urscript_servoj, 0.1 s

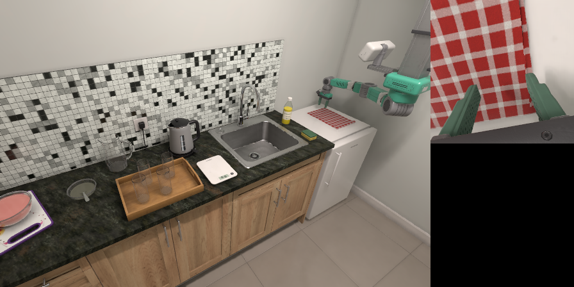R joints 41 83 -92 42 87 -84 -88, 634 -232 923, 0 -1 -100, 100 0 0, 58. Torso joints 154. Base. Camera -566 1566 1837, 72 -41 -57, -50 -87 -1
servoj([0.7105, 1.4571, -1.6084, 0.7348, 1.5145, -1.4649, -1.5417])
rq_move(121)
set_torso([0.154])
set_base([0.000, 0.000, 0.0000])

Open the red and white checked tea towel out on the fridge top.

servoj([0.6716, 1.4176, -1.6159, 0.7085, 1.4842, -1.4268, -1.5236])
